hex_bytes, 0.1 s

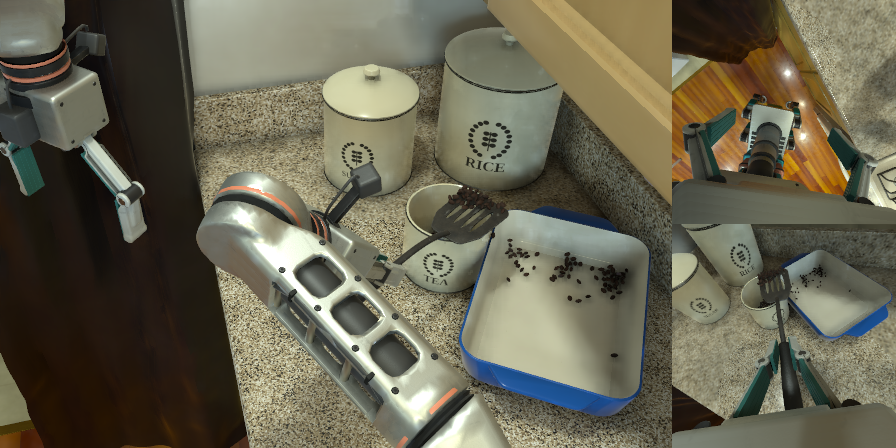R 57 611 593, 49 71 50, 71 0 -70, 18. L -285 533 604, 0 100 0, 87 0 -50, 144. Camera 766, 0 67 74, 100 0 0

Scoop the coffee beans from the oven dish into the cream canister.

8257A47CC7F577E7FDFFC800800800800800800000
